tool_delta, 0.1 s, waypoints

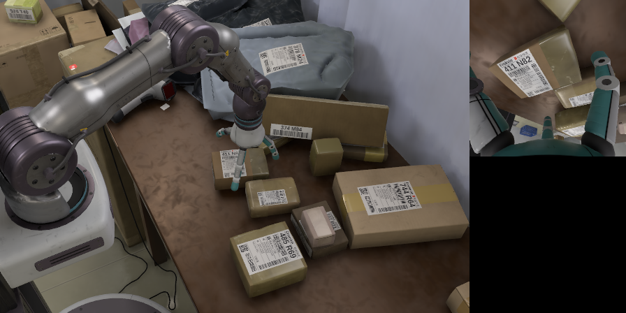R 28 935 802, -1 100 -1, 68 0 -74, 119, tips 0 -94 106, 60 35 123, -82 47 107. Camera 993, 0 75 66, 100 0 0

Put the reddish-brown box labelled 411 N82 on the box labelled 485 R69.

R503497523500501505500t500500500i499500500m497502497
